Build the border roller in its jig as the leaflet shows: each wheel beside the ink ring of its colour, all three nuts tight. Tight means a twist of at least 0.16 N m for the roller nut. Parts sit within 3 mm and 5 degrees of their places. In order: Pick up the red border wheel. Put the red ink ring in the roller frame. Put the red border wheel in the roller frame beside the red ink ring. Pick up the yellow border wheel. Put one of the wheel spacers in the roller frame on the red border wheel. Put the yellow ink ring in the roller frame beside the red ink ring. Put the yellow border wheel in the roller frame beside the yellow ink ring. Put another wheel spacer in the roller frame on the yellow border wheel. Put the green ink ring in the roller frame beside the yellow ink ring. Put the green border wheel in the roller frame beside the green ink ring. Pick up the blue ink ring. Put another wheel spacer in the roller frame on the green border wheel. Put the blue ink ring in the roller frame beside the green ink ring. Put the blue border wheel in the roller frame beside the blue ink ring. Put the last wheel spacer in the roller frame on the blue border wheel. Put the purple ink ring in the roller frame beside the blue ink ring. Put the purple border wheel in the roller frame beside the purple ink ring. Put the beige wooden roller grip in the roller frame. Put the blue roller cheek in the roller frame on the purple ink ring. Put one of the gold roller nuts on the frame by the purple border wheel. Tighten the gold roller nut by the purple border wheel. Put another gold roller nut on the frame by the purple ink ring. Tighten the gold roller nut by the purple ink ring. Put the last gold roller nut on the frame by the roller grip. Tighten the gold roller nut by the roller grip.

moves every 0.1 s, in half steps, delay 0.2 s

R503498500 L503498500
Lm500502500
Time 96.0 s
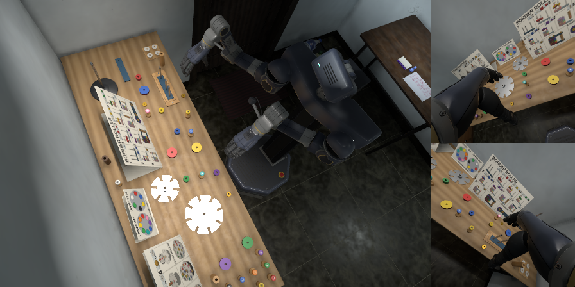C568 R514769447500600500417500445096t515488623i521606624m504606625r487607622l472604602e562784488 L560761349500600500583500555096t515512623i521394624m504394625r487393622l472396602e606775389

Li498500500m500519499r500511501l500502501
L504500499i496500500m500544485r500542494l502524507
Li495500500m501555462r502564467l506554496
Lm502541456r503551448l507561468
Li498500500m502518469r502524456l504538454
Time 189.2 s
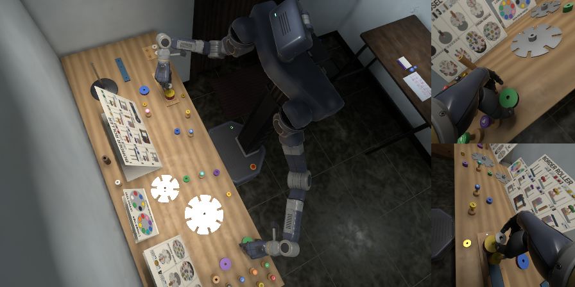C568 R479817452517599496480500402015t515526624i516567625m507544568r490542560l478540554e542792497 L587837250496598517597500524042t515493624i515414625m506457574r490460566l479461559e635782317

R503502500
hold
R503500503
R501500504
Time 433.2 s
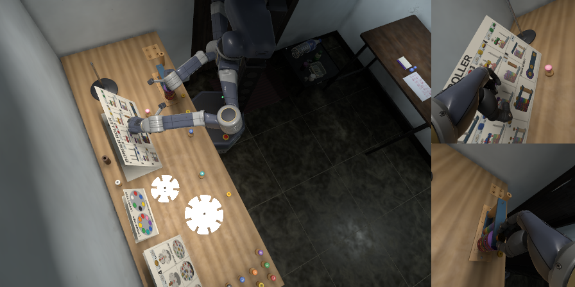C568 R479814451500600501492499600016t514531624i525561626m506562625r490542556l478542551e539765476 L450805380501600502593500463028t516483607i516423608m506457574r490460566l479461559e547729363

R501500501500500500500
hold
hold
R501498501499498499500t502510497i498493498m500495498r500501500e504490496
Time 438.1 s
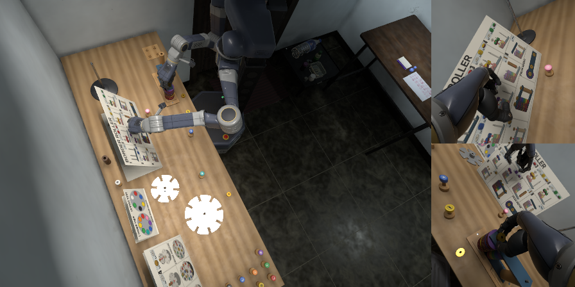C568 R479814451500600500433500426017t514531624i524562625m506563625r490540561l479539555e542801520 L450805380501600502593500463028t516483607i516423608m507457574r490460566l479461559e547729363

R503500500500606500500i499495498r500501498l500501498
R503500500500604500500
R503498500501604499500
R503498500501606499500r500501498l500501499e495434406
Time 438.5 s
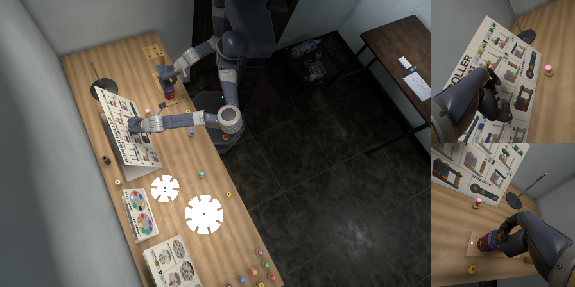C568 R479814451500600499400500508017t514530624i524562625m506562625r490541558l479540553e547795506 L450805380501600502593500463028t516483607i516423608m507457574r490460566l479461559e547730363

R503500500501606499500
R501498501501606499500
R499498501500604500500t503513497r499502499l500501499e467404417
R500498500500588500500e473402427
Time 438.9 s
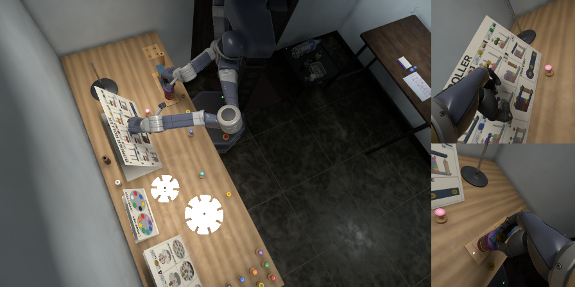C568 R479814451499600499430500571017t514531624i524562625m506562625r490542556l478541551e546785492 L450805380501600502593500463028t516483607i516423608m507457574r490460566l479461559e547729363

R503496500500566497500e471418448
R503496500499536499500
R503498500500512500500
hold
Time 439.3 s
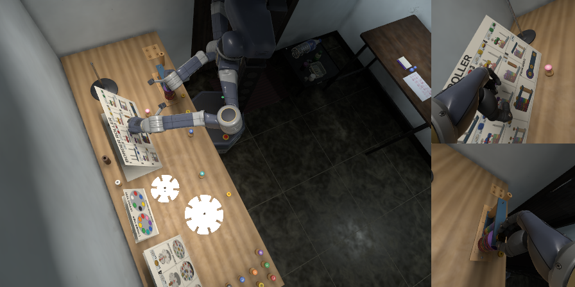C568 R479814451499600500492500600017t514531624i524562625m506562625r490543556l478542551e539765476 L450805380501600502593500463028t516483607i516423608m507457574r490460566l479461559e547730363

hold
R501498501499498499500t502509497i499496499m500494497e503490497
R501498501499492499500t501503499i500498499m500498499e509492498
R503494503500474500500t500499500i500501500m500501500e527504502
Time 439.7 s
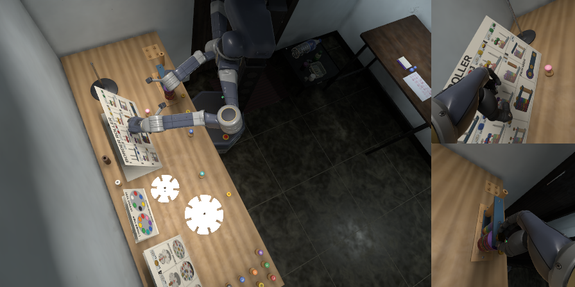C568 R479814451499600500494499600017t515531624i524562625m506562626r490543556l478542551e538764476 L450805380501600502593500463028t516483607i516423608m506457574r490460566l479461559e547729363

R503490503500452500500t500498500i500502500m500502500
R503486503500426500500t499497500i500503500m500503500
R504486504500404500500t499496500i500504500m500503500
R504490504501396501500t500495500i500505500m500505500r500498504l501498504
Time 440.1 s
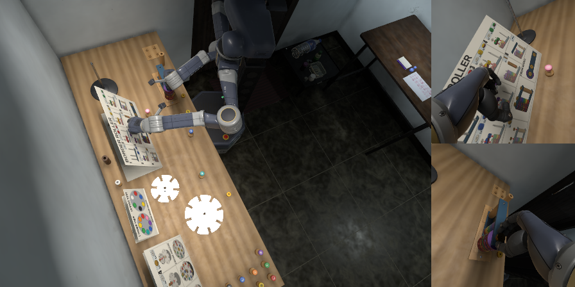C568 R479813451500600500467500594021t515529624i524564625m506565626r490543556l478542551e548769479 L450805379501600502593500463028t516483607i516423608m506457574r490460566l479461559e547729363

R501494504501394501500l500499503e538578577
R500498503500394500500i499502500r500498507l501498506e496590593
R500500503500394500500r500500504e456594606
R501500504500394500500r500500504l500500502e436580608
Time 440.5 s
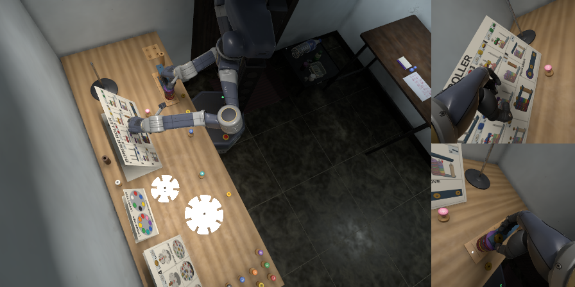C568 R479811451500600500409500542031t515524624i524569625m506570626r490541559l478541554e555787497 L451805380501600502593500463028t516483607i516423608m506457574r490460566l479461559e547729363

R504502504500394500500l500500502e444554590
R506502503501394499500r500500502
R503500503499394499500r500500502
R500498503499394499500l501500501
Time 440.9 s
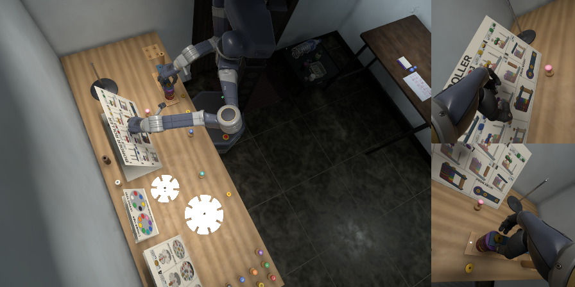C568 R479812451500600501408500461032t515524624i523570625m506570626r490541564l478540557e544800516 L450805380501600502593500463028t516483607i516423608m506457574r490460566l479461559e547730363

R498498504499396499500r500499501l501500501
R497500503499396499500
R497502503499394499500e448476453
R497506503501394499500
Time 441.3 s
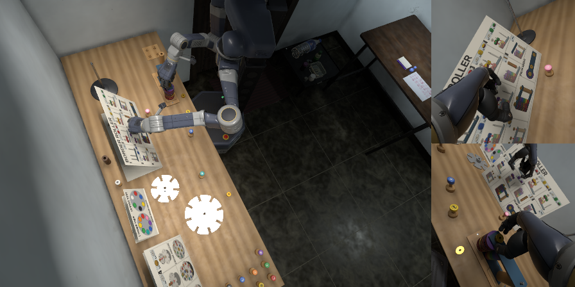C568 R480811451499600501456500410032t515524624i523570625m506570626r490541565l479539559e539801517 L450805380501600502593500463028t516483607i516423608m506457574r490460566l479461559e547730363

R497510503501398499500
R498510504499412499500
R501508504499432499500
R501504504500464500500
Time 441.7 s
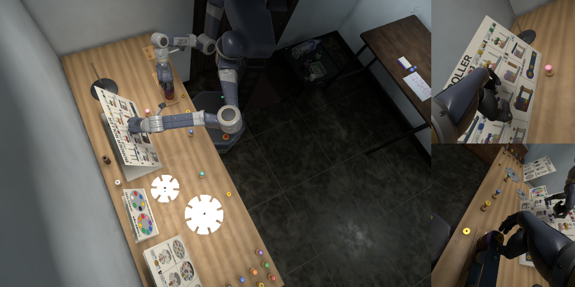C568 R479813451499600501542501409032t515524624i523570625m506570626r490540566l479539559e523793506 L450805379501600502593500463028t516483607i516423608m506457574r490460566l479461559e547730363

R500500503500490500500
R501498501
hold
hold
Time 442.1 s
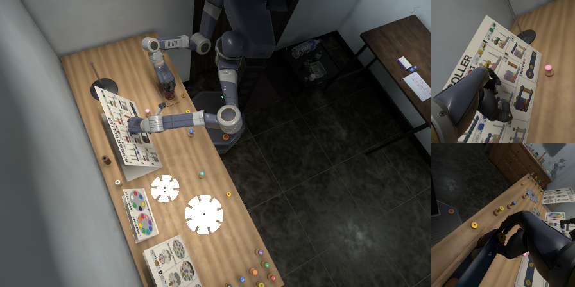C568 R479814451500600500562500422032t515524624i523570625m506570626r490540566l479539559e520791505 L450805380501600502593500463028t516483607i516423608m506457574r490460566l479461559e547729363

hold
R503498503500502500500t500505500i500496500m500494499
R503498503500504500500
R503500503500504500500i500496500m500494499
R501500501500506500500t500504500i500496500m500495500
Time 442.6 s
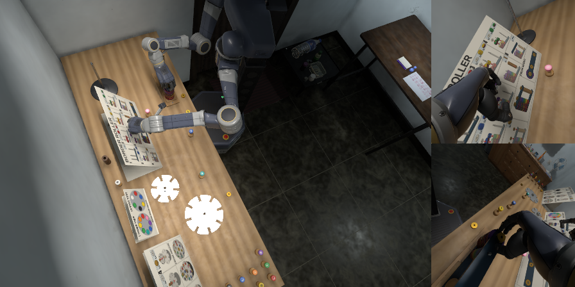C568 R479814451500600500562500421030t515524624i523569625m506569626r490540566l479539559e520791505 L450805379501600502593500463028t516483607i516423608m507457574r490460566l479461559e547730363

R501500501500506500500t500504500i500496500m500499500
R503500503500508500500i500496500m500501500
R501498504499518501500i500499499m500499499e517506501
R503498503499530501500t501508498i499497499m500495499r500500498l500500499
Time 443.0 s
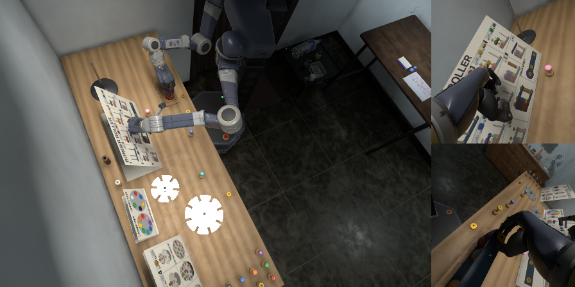C568 R479814451500600500558500419020t515529624i524564625m506563625r490540566l479539559e520792506 L450805380501600502593500463028t516483607i516423608m507457574r490460566l479461559e547730363

R503500503500546500500t501509497i499496498r500500497l500500497
R503500503500560500500t502508497
R504500502500566500500t502510497i499494499m499494498r500500497
R504498502500568500500t503511497r500500497l501501498
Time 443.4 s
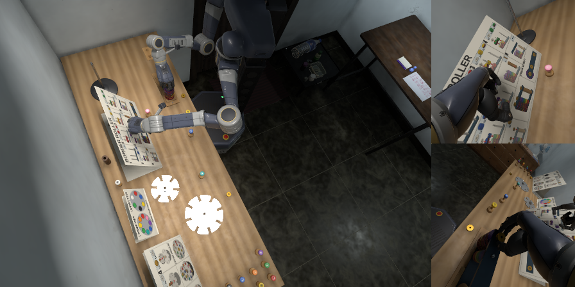C568 R479814451500600500532500405018t514531624i523564625m507563625r490540564l479540557e528796509 L450805380501600502593500463028t516483607i516423608m506457574r490460566l479461559e547730363

R503498503500568500500t503513497i499493499m500493498l501501498
R503500503499568501500i499493498r500500497l501501498e540514528
R504500502499568501500t503513496l500500498
R504500502500566500500r500501497l500500498
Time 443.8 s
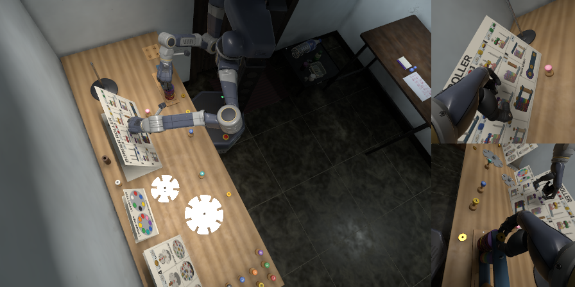C568 R479814451500600500480500402017t515531624i523563626m506562625r490540561l479540555e537800516 L450805380501600502593500463028t516483607i516423608m506457574r490460566l479461559e547730363

R504500502500566500500l500500498
R504500502501568501500
R503500500501568501500
R504500499500568500500m499493497r500501499l500501499
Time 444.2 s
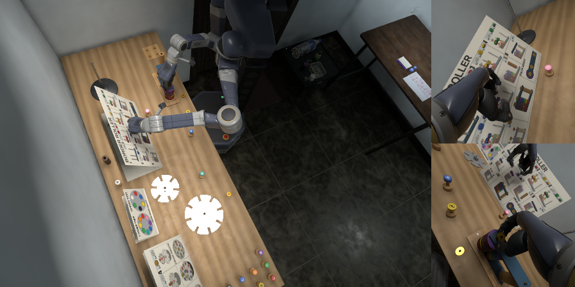C568 R479814451500600499434499425017t515531624i523563625m507562625r490541558l479541552e542802520 L450805380501600502593500463028t516483607i516423608m507457574r490460566l479461559e547730363

R504498499500568500500e518488467
R503500500501566499500
R503500500501566499500m500494497r500501499
R503498500500568500500
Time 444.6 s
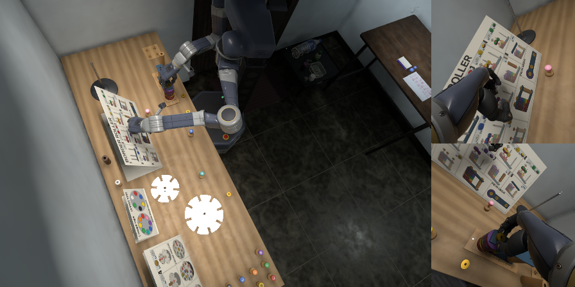C568 R479814451499600500405499468017t515531624i523563625m506562625r490542557l478541551e546800515 L450805380501600502593500463028t516483607i516423608m507457574r490460566l479461559e547730363

R503498500500568500500
R503498500500568500500
R503498500500568500500
R501498499501568499500e498454436
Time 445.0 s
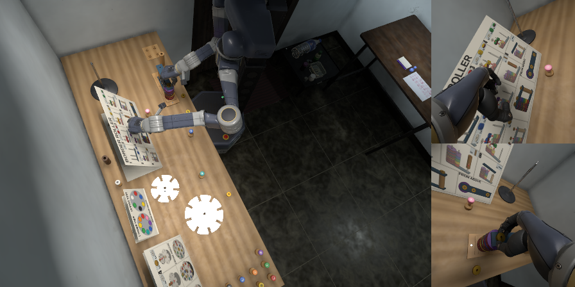C568 R479814451499600499401499513017t515531624i523563625m506561625r490542556l478542551e547796507 L450805380501600502593500463028t516483607i516423608m506457574r490460566l479461559e547730363

R501498499501568499500
R503498500500568500500
R503498500499568499500
R500498500499568499500
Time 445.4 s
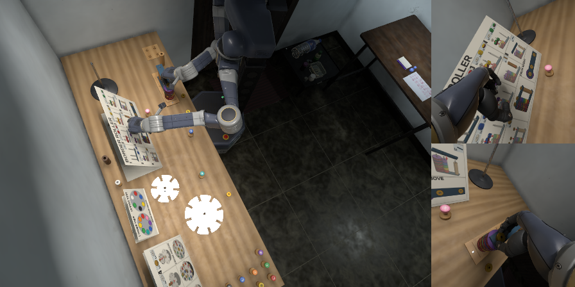C568 R479814451499600500421499561017t515531624i523563625m506562625r490543556l478542551e547787495 L450805380501600502593500463028t516483607i516423608m506457574r490460566l479461559e547729363

R500498500500568500500e477432442
R501498501500566497500e482422443
R501498501499556499500e479430454
R501496501500542500500e479446468
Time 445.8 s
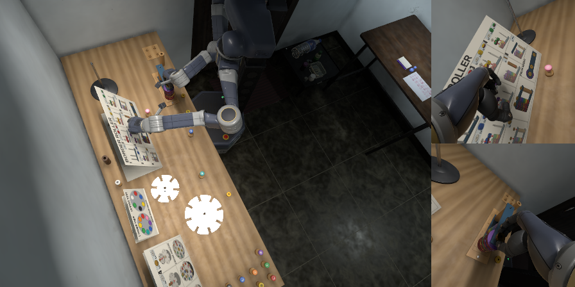C568 R479814451498600500462499593017t515531624i523563625m506561625r490543556l478542551e542775483 L450805380501600502593500463028t516483607i516423608m506457574r490460566l479461559e547729363

R501496501500522500500
hold
R503498503499502499500
hold
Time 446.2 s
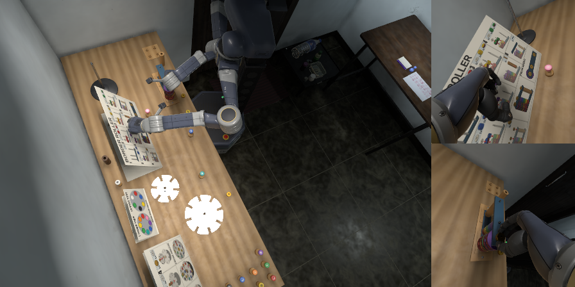C568 R479814451499600500493499600017t515531624i523563625m506562625r490543556l478542551e539764476 L450805380501600502593500463028t516483607i516423608m506457574r490460566l479461559e547729363

Rt503511497i499494498m500495498
R501498501500498500500t501505499i500497499m500498499
R501498501500494500500t500499500i500501500m500501500e507492496
R501496501500478500500t500498500i500502500m500502500e526496498
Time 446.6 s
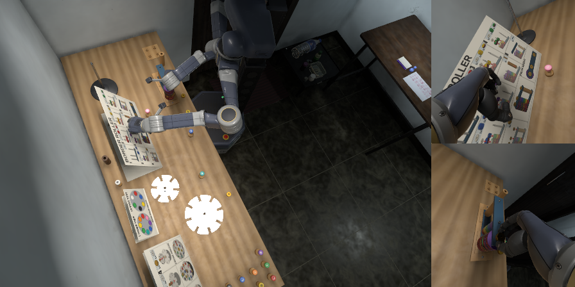C568 R479814451500600500494500600017t515531624i523563625m506562625r490543556l478542551e538764476 L450805380501600502593500463028t516483607i516423608m506457574r490460566l479461559e547729363

R503492503499458501500t500497500i500503500m500503500
R503490503499430501500t500496500i500504500m500504500
R503488503501408501500t500496500i500504500m500506500r500500503l500500502
R504490504501398501500t500497500m500505500r500499504l500499503
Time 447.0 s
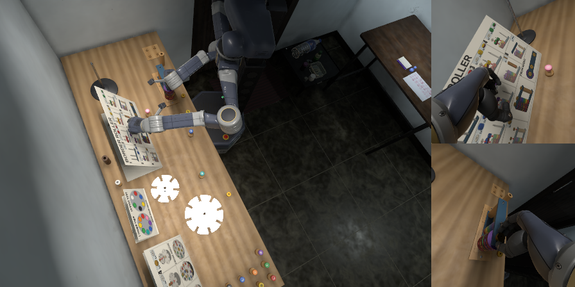C568 R479814451500600500477500597022t515529624i524566625m506565625r490543556l478542551e544766477 L450805379501600502593500463028t516483607i516423608m507457574r490460566l479461559e547730363

R503494506500394500500t500498500m500503500r500497504l501498506
R501498504501394501500r500498505e505586591
R500498503501394501500r500500504l500500503e459596606
R500500503500394500500r500500504l500500502e435582606
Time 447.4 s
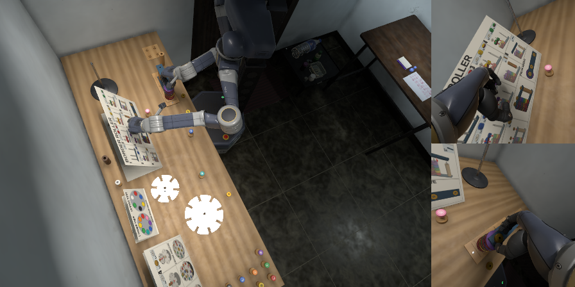C568 R479812451500600499416500554030t515525624i524570625m506570625r490541560l478540554e557781490 L450805380501600502593500463028t516483607i516423608m506457574r490460566l479461559e547730363

R503502503501394499500l500500502e441558592
R506502503501394499500r500500502
R504500502499394499500
R501498501499394499500l500499501
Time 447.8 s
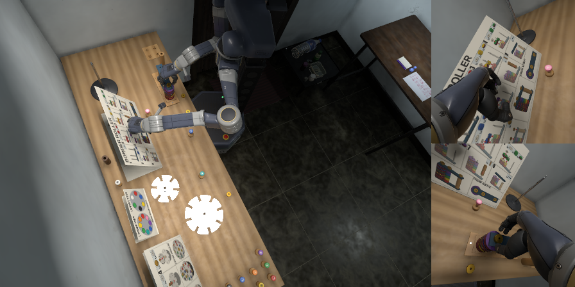C568 R479812451499600501406500465031t515524624i524570625m506570625r490540565l478540559e545800516 L450805380501600502593500463028t516483607i516423608m506457574r490460566l479461559e547730363

R498498504500394500500
R498500504500394497500
R497502503500394497500e448478453
R497504503499394499500
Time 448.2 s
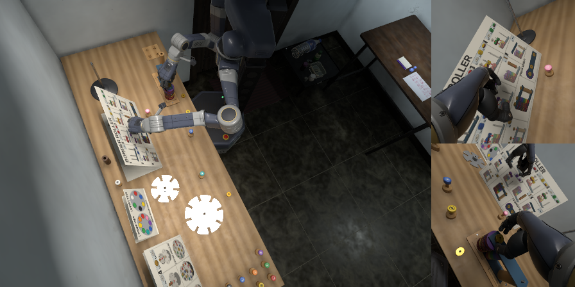C568 R480811451499600501452500412031t515524624i524570625m506570625r490540566l478539560e540801517 L450805380501600502593500463028t516483607i516423608m506457574r490460566l479461559e547730363

R498510504499396499500
R498510504500410497500
R498508504501428499500
R500504503500456500500
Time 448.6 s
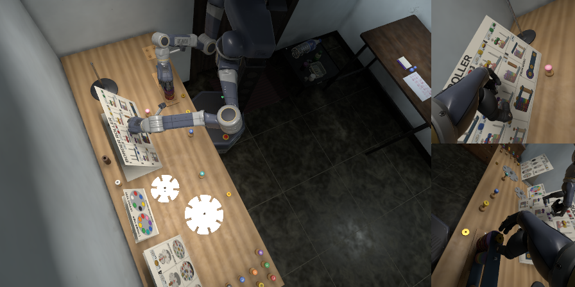C568 R479813451499600500539500408031t515524624i524570625m506570625r490540566l478539560e524794507 L450805379501600502593500463028t516483607i516423608m506457574r490460566l479461559e547730363

hold
hold
R501498504t500502500i500498500m500498500
R501498504500504500500t500504500i500495500m500495500
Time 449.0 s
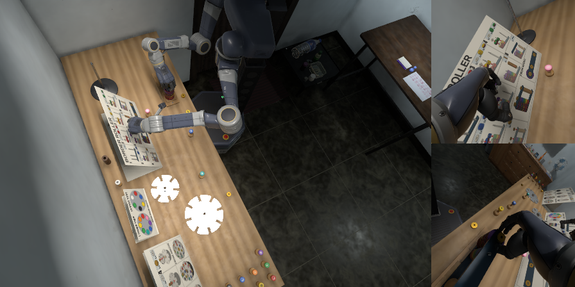C568 R479814451500600500563500422031t515524624i524570625m506570625r490540566l478539560e520791505 L450805380501600502593500463028t516483607i516423608m507457574r490460566l479461559e547729363

R501498504500506500500e507500496
R503500503500506500500t500503500i500495500m500495500
R503500503500506500500t500503500i500495500m500495500
R503500503500508500500t500503500i500495500m500495500
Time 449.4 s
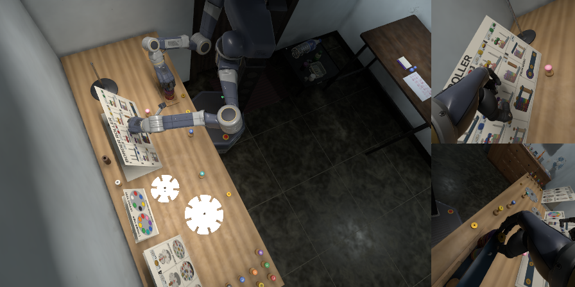C568 R479814451500600500560500420023t515528624i524565625m506566625r490540566l478539560e521792505 L450805380501600502593500463028t516483607i516423608m506457574r490460566l479461559e547730363

R501500504500518500500t500503500i500500499m500501500
R501500504500530500500t500502499i500498499m500498499
R501500504500548500500t501507498i499495499m499495498r500500499l501501498
R503500503499562501500t501510497i499492498m499491497r500500497
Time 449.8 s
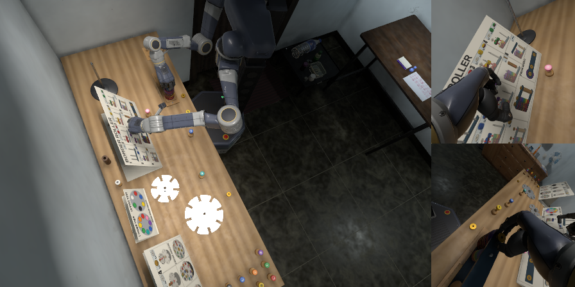C568 R479814451500600500554500416019t515529624i524563626m507564626r490540566l478539560e522793506 L450805379501600502593500463028t516483607i516423608m506457574r490460566l479461559e547730363

R503498503499566501500t501508498i499494498m499492497l501501497
R501498504500568500500t501509498m500492497r500500497e546520529
R501498504500568500500t502510498i499495499m500491497r500500497l500500498
R500498503500568500500t503511497l500500498
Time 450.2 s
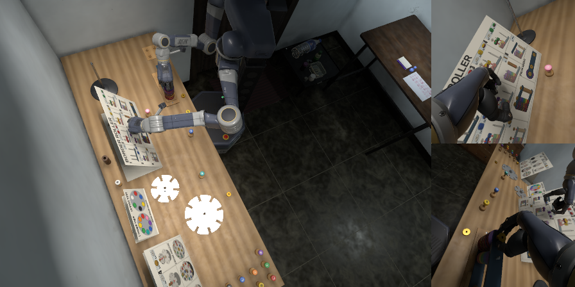C568 R479814451500600500513500401017t514531623i524561625m506564626r490541563l479540558e531798512 L450805379501600502593500463028t516483607i516423608m507457574r490460566l479461559e547730363

R500498503500568500500t504510497i498494498m500491496r500500497l500500498
R503500503500490500500t506510497l500501498
R501500504t507512497i498493498m500488496r500501497l500501498
hold
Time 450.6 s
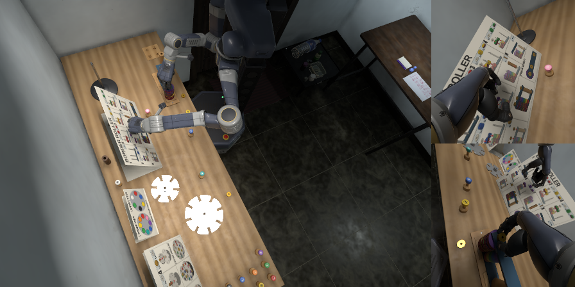C568 R480814451500600500464500407016t511532623i524560625m506565626r491540560l479540555e537801517 L451805379501600502593500463028t516483607i516423608m507457574r490460566l479461559e547730363

Rt504512497i498492498m500490497r499501498l500501498
hold
Rt503510497i498494498m499492497
R503500503500502500500t501504499i499498499m500497499r501500500
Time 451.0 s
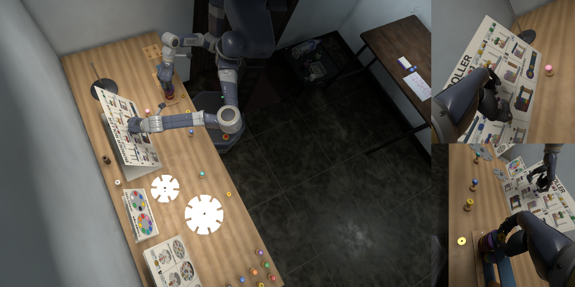C568 R479814451501600500478500402016t515531624i525561625m507563626r490541557l478541552e536800517 L450805380501600502593500463028t516483607i516423608m507457574r490460566l479461559e547730363

R503500503500504500500t500499500i500501500m500501500r501500501l500499501
R501500504500504500500t500498500i500502500m501502500
R501500504500506500500t501497500i500503500m500503500
R501500504500512500500t501496500i500504500m500503500
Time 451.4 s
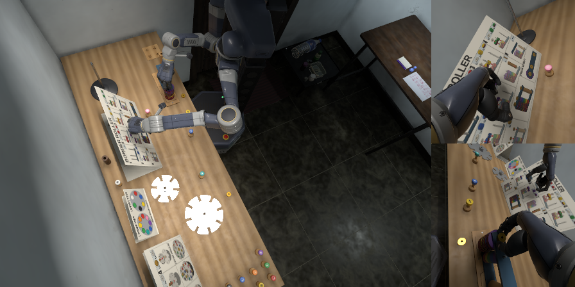C568 R480814451500600500477500403018t514531624i525562625m506564626r491541557l478541552e537800517 L450805380501600502593500463028t516483607i516423608m506457574r490460566l479461559e547730363

R501500504500520500500t501495500i499507499m500505499r500499502l500500502
R504500504501532501500i499507499r499500504l500500503
R504498504500540503500i499504500m500502500r499499503l500499503
R503498503499536501500i500500501l500500503
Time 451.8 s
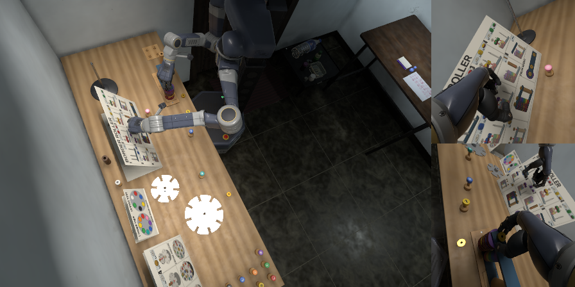C568 R479815452501600500464500407029t515526624i524569625m507570626r491541559l478541554e539801519 L450805380501600502593500463028t516483607i516423608m507457574r490460566l479461559e547730363

R501498501500530500500m500499500r500500502
R503500500500518500500t500499501r500500502l501500502e510498496
Rr500500502
Rr500500502
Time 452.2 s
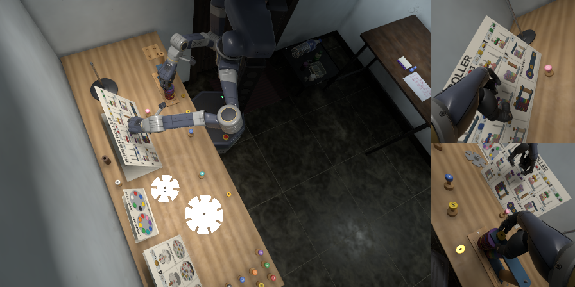C568 R479814452500600500443500418031t515524624i524571626m507571626r490540562l478540557e541802521 L450805380501600502593500463028t516483607i516423608m506457574r490460566l479461559e547730363

Rr500500502l500499501
Rr500500502
hold
Rr500500501l501500501
hold
Rt500505500i500495500m500496500
R501498501500502500500t500506500i500493500m500495500
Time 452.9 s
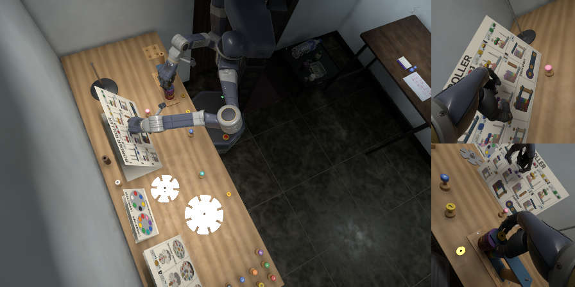C568 R480815452500600500441500419032t515524625i524570626m507570625r490540566l479539559e542802521 L450805380501600502593500463028t516483607i516423608m506457574r490460566l479461559e547730363

R500498500500504500500t500506500i500493500m500495500
R501500499500504500500t500506500i499498500m500499500
R503500500500504500500t500505499i499500499
R503500503500506500500
